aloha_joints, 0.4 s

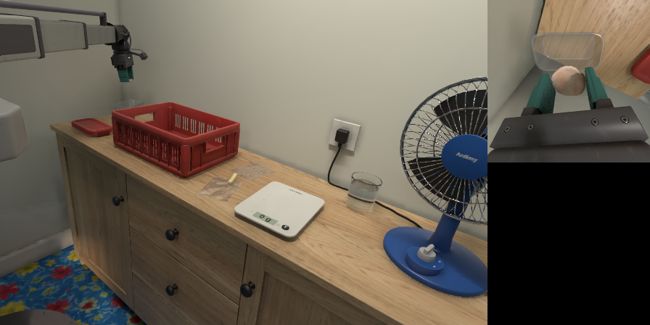R joints -30 214 214 -7 -88 89, 781 403 174, 9 -9 -99, -85 -53 -3, 47. Torso joints 626. Base. Camera -119 -761 427, 79 45 -40, 53 -84 10
[-0.530, 0.214, 0.214, -0.120, -1.536, 1.550, 0.50, 0.626, 0.000, 0.000, 0.000]

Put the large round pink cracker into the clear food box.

[-0.525, 0.230, 0.230, -0.129, -1.534, 1.711, 0.45, 0.626, 0.000, 0.000, 0.000]
